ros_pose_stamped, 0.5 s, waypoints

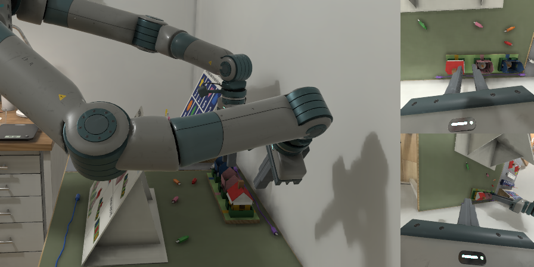R 691 -317 1021, -5 65 -76, -5 75 65, 0. L 701 16 948, 0 0 -100, -11 99 0, 29. Base. Camera 393 -1230 1412, 17 94 -29, 99 -16 5
right_pose: {position: {x: 0.6907, y: -0.3174, z: 1.0211}, orientation: {x: 0.033, y: -0.936, z: -0.349, w: 0.012}}
right_gripper: {position: 0.0000}
left_pose: {position: {x: 0.7011, y: 0.0161, z: 0.9477}, orientation: {x: -0.058, y: 0.998, z: 0.001, w: 0.002}}
left_gripper: {position: 0.0292}
base: {forward: 0.0000, left: 0.0000, turn_left: 0.000}

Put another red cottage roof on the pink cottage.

right_pose: {position: {x: 0.6906, y: -0.3176, z: 1.0210}, orientation: {x: 0.033, y: -0.937, z: -0.349, w: 0.012}}
left_pose: {position: {x: 0.6528, y: 0.1185, z: 0.9548}, orientation: {x: -0.207, y: 0.978, z: 0.000, w: -0.003}}
left_gripper: {position: 0.0269}
base: {forward: 0.0000, left: -0.0001, turn_left: 0.000}
